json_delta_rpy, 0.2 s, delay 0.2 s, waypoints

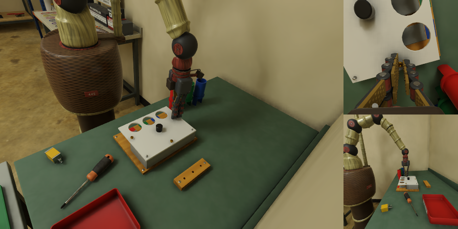R 507 303 84, 0 0 -100, -100 -5 0, 8. Base. Camera 1033 9 581, -68 36 -64, 40 91 9

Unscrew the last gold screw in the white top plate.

{"arm": {"position": {"x": -0.1, "y": 0.5, "z": 1.0}, "rotation": {"roll": 0.0, "pitch": 0.1, "yaw": 29.5}, "grip": 0.05}, "base": {"forward": 0.6, "left": -0.3, "turn_left": 0.0}}
